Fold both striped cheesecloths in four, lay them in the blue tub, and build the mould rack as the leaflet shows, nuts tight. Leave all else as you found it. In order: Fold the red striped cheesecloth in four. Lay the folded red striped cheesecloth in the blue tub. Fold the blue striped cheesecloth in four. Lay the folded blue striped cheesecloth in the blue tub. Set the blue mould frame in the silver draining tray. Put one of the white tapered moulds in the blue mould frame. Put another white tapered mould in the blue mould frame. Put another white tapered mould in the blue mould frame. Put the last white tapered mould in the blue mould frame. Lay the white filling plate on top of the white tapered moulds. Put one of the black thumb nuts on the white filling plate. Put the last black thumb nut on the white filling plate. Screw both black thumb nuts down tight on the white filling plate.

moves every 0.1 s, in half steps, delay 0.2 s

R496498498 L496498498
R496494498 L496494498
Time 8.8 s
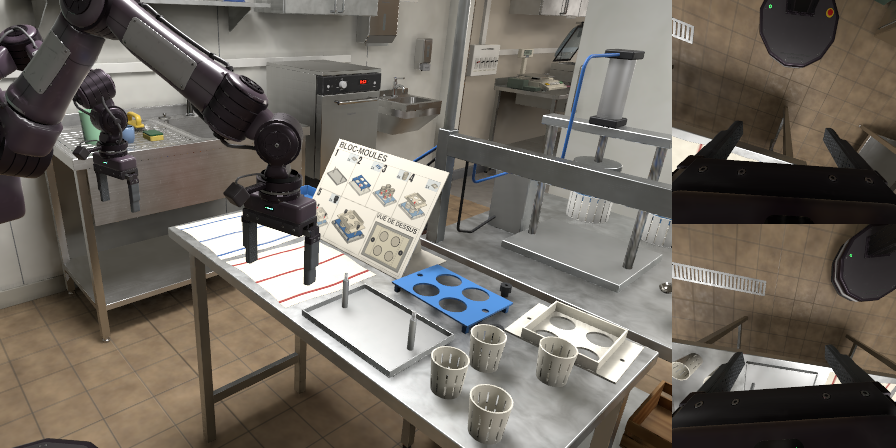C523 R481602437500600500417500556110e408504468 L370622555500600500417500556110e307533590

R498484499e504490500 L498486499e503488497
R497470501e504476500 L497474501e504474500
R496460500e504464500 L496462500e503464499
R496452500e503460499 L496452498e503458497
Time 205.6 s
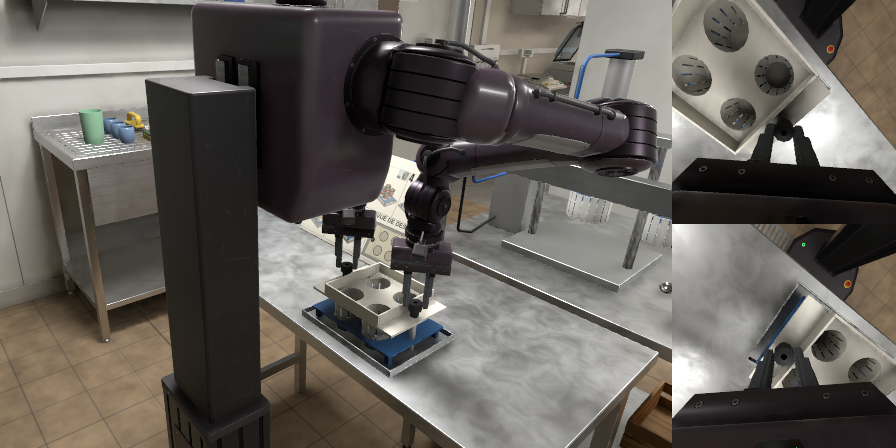C523 R544635468500600500402500522027e598539425 L511634506500600500402500522025e483523560

hold
hold
R501500498500500500514 L501500498500500500515
R501500498500500500508 L501500498500500500510
hold
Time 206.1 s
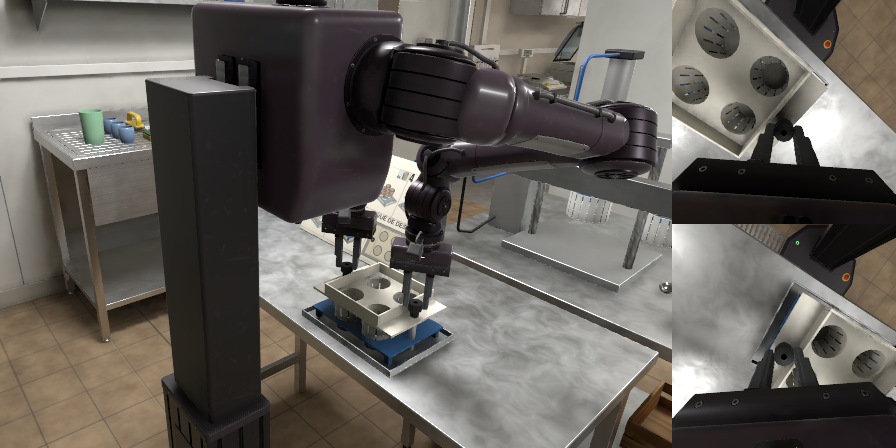C523 R544635468500600500403500526027e598540425 L511634506500600500403500526025e483522560

hold
hold
hold
R496498498500492500500 L496498498500492500500
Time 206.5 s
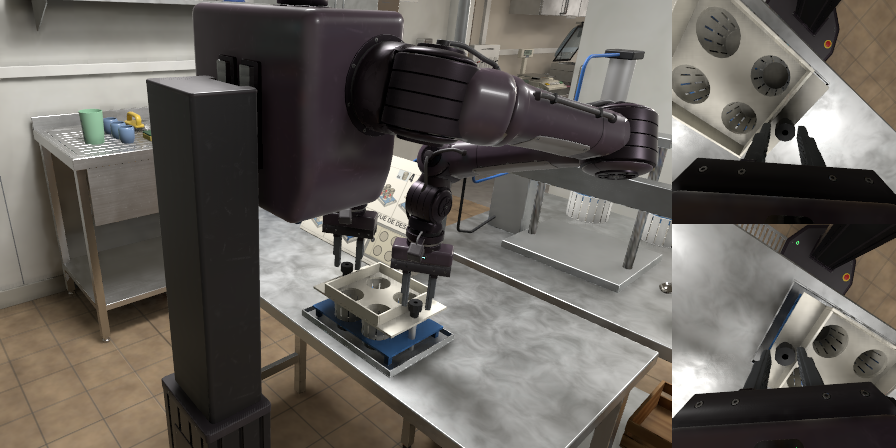C523 R545635468500600500403500526035e598540425 L512635506500600500403500526035e483523560

R496496498501454498500e503484508 L496498498500454500500
R498496499501412498500 L498498499500412500500
R499498497500394500500 L498500499500394500500
R498498499500392500500e499476513 L498500499500392500500
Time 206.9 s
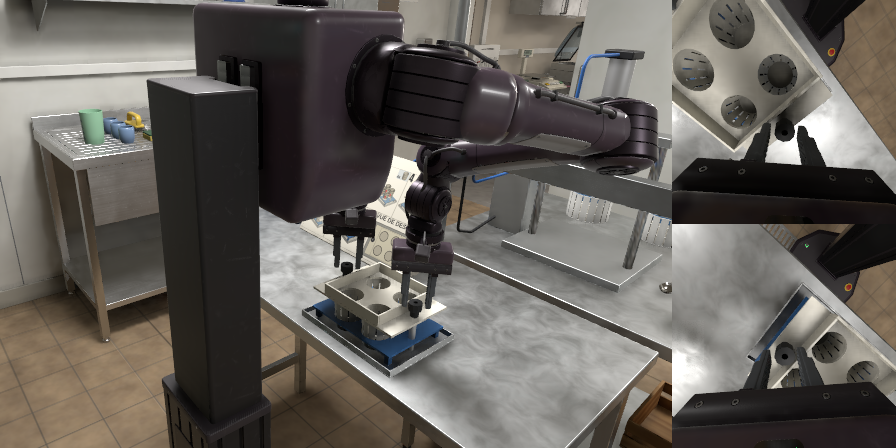C523 R544635468500600501400500501035e598539426 L512634506500600500400500502035e482523560

R499498497500392500500 L499500497503390499500
R499498497500392500500e498472514 L499498497503390499500
R499498497500390500500 L499498497500392500500
R498498499501390498500 L498498499500392500500
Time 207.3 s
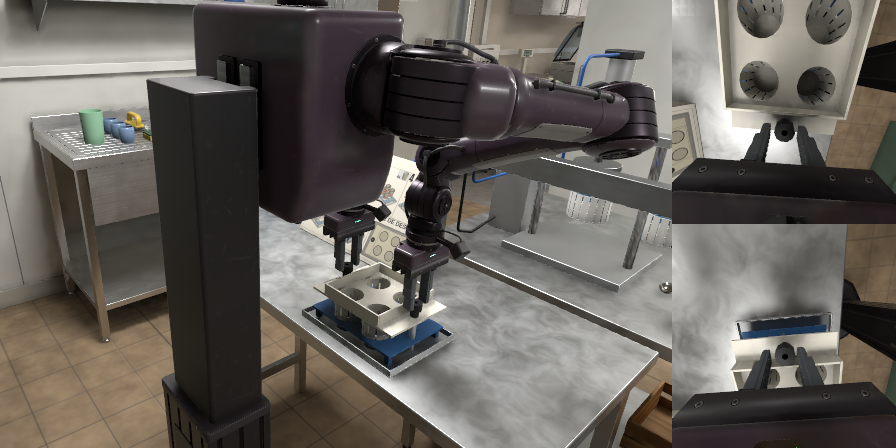C523 R544634468500600500431500428035e598534428 L512635506500600500432500427035e479529561

R498500499500392500500e498472516 L498500499500390500500
R501500498500392500500 L499500497501392498500
R499498497500392500500 L501500498501392498500e491514501
R497498497500390500500e492470520 L499498497500390500500
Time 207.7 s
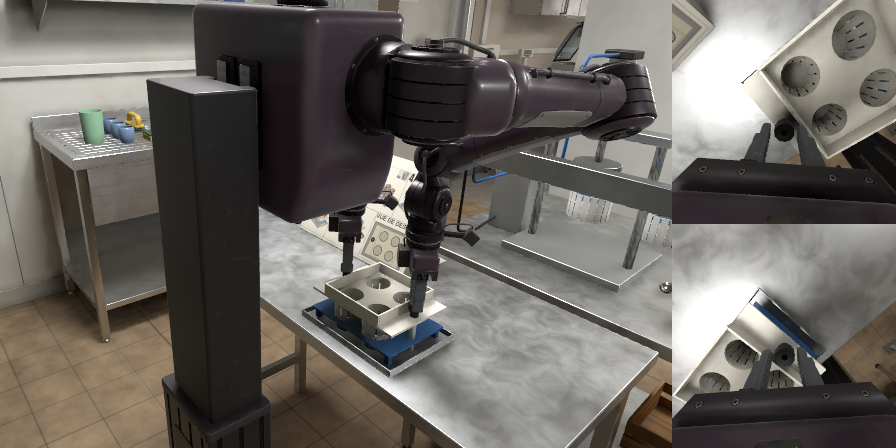C523 R544635468500600500507500400035e597528432 L512634506500600500508500400035e475534562

R498498499502390501500 L499498497500390500500
R500498500502392501500 L496500498500392500500
R499500497501392498500 L498500499500392500500
R499500497501390498500e494492508 L499500497500392500500
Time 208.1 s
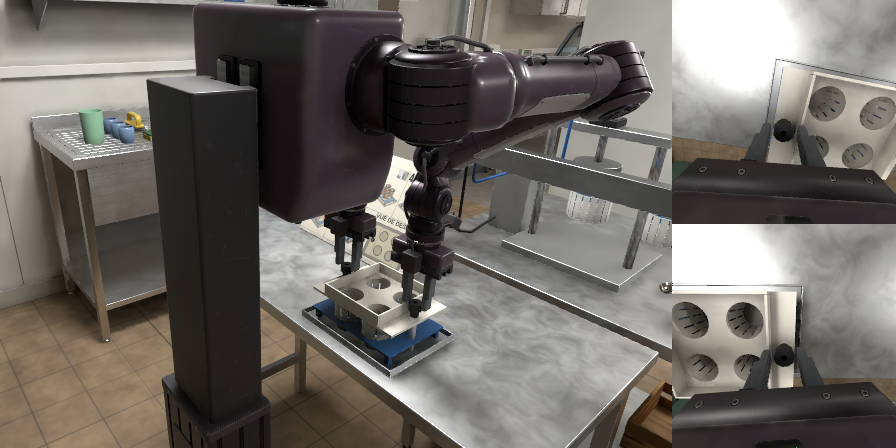C523 R544634468500600500579501438035e595522436 L512634506500600500579500439035e473537562

R499498497500390500500 L499500497500390500500e498506499
R499498497500392500500e502500496 L499498497502390501500e511488500
R501500498500392500500 L501498498502392501500
R502502496500392500500e502504496 L499500497500392500500e494508500
